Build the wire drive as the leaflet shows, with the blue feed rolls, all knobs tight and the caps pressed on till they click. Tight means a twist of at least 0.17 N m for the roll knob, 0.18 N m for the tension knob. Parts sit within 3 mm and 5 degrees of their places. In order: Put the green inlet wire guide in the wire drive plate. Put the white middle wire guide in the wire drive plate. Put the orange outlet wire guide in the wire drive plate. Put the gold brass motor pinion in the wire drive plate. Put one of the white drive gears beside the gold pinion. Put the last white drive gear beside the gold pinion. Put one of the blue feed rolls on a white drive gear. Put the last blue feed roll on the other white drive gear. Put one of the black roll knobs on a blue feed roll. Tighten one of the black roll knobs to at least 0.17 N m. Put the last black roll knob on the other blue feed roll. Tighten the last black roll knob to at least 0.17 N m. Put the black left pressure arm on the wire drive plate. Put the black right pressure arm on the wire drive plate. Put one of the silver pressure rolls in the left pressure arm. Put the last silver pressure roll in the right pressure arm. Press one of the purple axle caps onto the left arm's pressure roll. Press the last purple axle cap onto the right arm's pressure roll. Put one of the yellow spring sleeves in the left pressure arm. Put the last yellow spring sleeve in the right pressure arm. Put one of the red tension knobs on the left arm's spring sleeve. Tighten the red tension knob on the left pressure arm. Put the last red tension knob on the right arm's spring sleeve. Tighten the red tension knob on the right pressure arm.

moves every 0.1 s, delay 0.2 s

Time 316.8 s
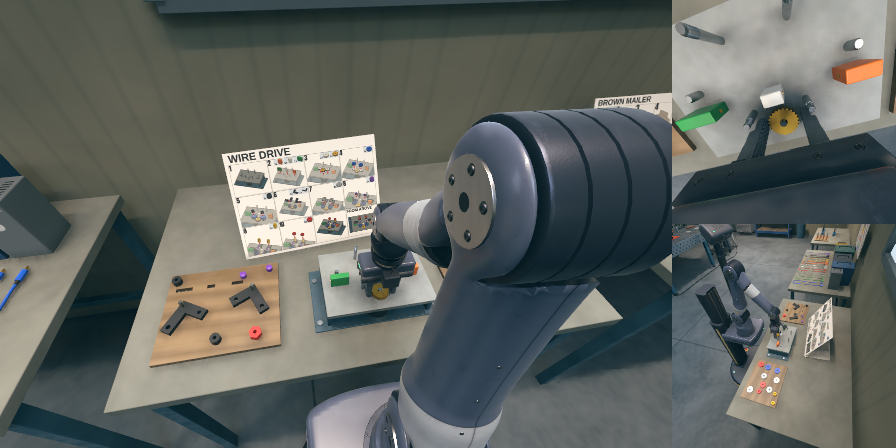C546 R525651344500600500599500517047e531529287 E490546

R506477502
R514472506
R528476513
R542484521500500500507
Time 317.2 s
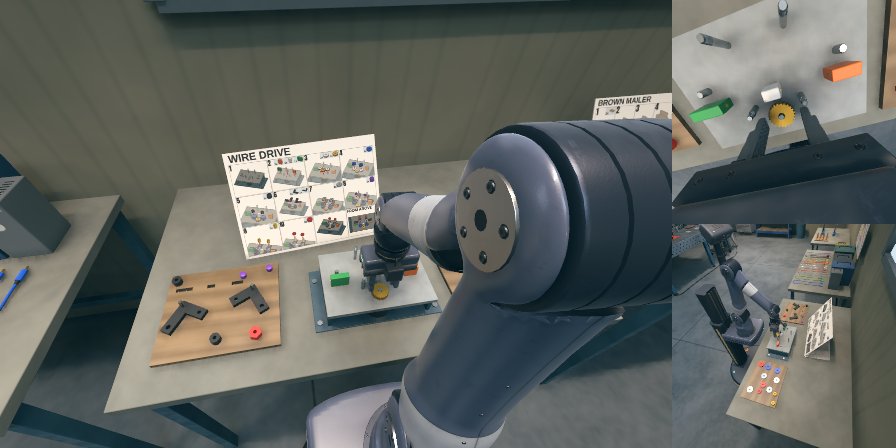C546 R528642345500600500599500517047e532528281 E490546

R551494528
R555502530
R557507530
R557510529
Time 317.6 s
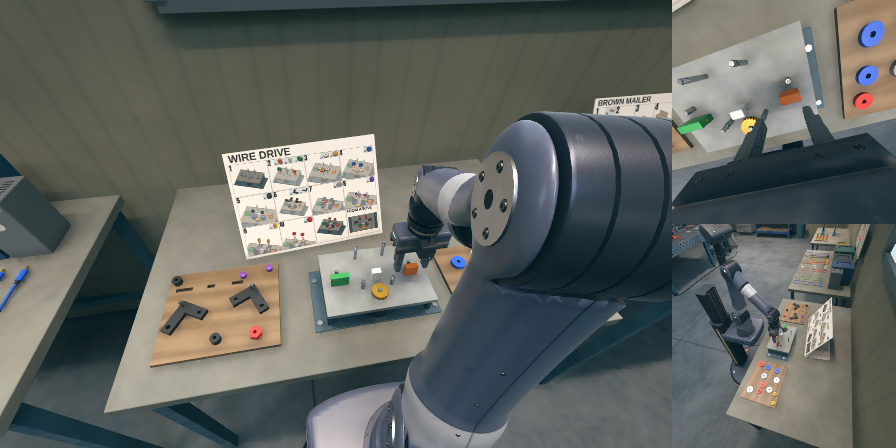C546 R548638356499600500599501516054e536529289 E490546

R558511529500499499500
R559512529
R558512527
R556512526
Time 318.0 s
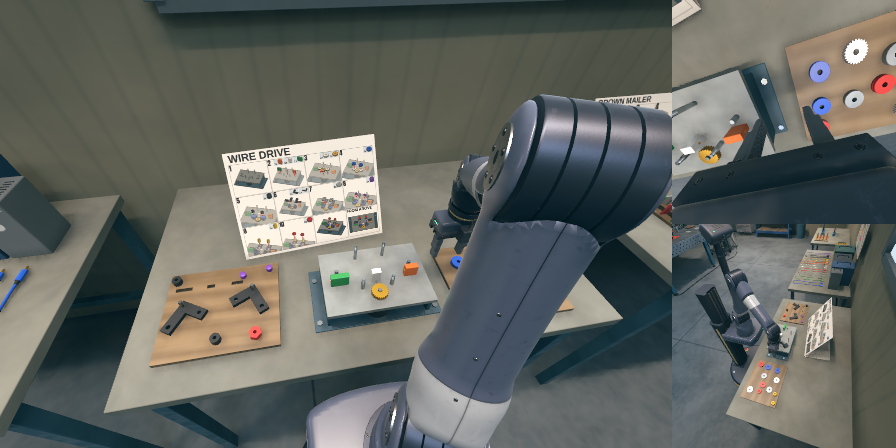C546 R573642368499600500598501517054e547535304 E490546

R552513525
R546515523
R535518517
R522520511
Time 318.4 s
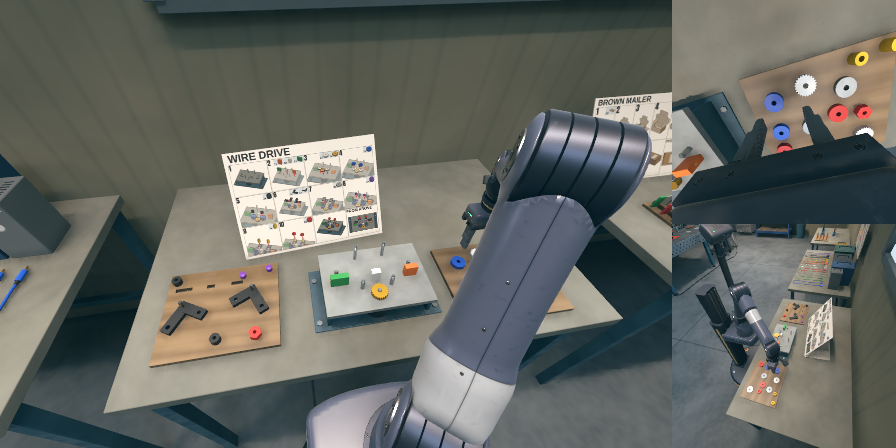C546 R596648379499600499598501517054e559545317 E490546

R511517505
R503512502
R500506500
hold
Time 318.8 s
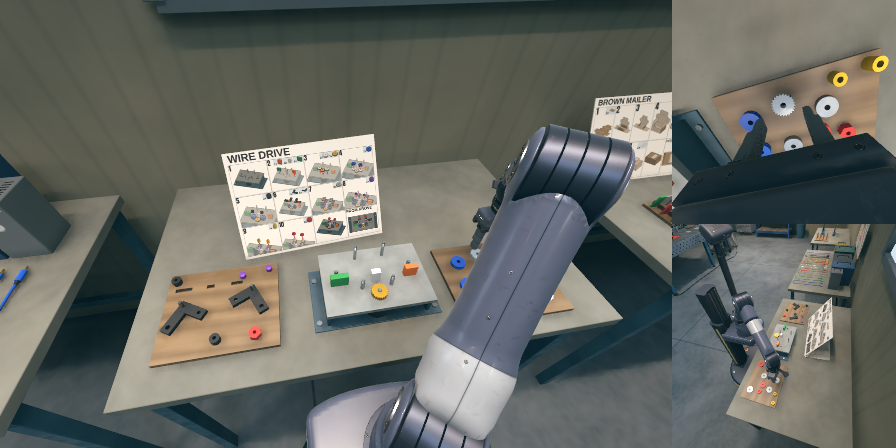C546 R602655382499600500598501517054e564551321 E490546

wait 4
R499499499
hold
hold
hold
